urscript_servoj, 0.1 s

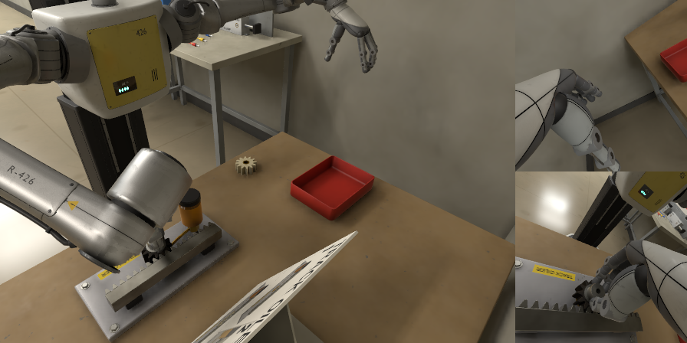R joints 92 65 -107 70 -40 96 42, 579 -325 74, 0 2 -100, -87 50 0, 17, tips 16 34 133, 26 68 135, 6 65 134, -11 45 61. L joints 58 85 -37 124 74 -80 54, 608 365 211, 0 0 -100, -100 0 0, 104, tips 9 10 133, 25 -112 135, 7 -113 135, -11 -113 131. Torso joints 621. Base. Camera 967 -545 542, -47 64 -61, 80 60 1
servoj([1.5985, 1.1386, -1.8729, 1.2239, -0.6956, 1.6785, 0.7309]) # right
rq_move(214) # right
set_thumb([0.016, 0.034, 0.133]) # right
set_index([0.026, 0.068, 0.135]) # right
set_middle([0.006, 0.065, 0.134]) # right
set_ring([-0.011, 0.045, 0.061]) # right
servoj([1.0140, 1.4779, -0.6374, 2.1561, 1.2885, -1.3992, 0.9446]) # left
rq_move(0) # left
set_thumb([0.009, 0.010, 0.133]) # left
set_index([0.025, -0.112, 0.135]) # left
set_middle([0.007, -0.113, 0.135]) # left
set_ring([-0.011, -0.113, 0.131]) # left
set_torso([0.621])
set_base([0.000, 0.000, 0.0000])

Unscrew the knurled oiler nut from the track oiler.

servoj([1.6473, 1.0489, -1.8712, 1.2171, -0.9323, 1.8469, 0.3348]) # right
rq_move(250) # right
set_thumb([0.017, 0.059, 0.123]) # right
set_index([0.023, 0.054, 0.130]) # right
set_middle([0.006, 0.056, 0.130]) # right
set_ring([-0.011, 0.046, 0.060]) # right
servoj([1.0129, 1.4786, -0.6371, 2.1572, 1.2890, -1.3982, 0.9453]) # left
set_base([0.000, 0.000, 0.0002])
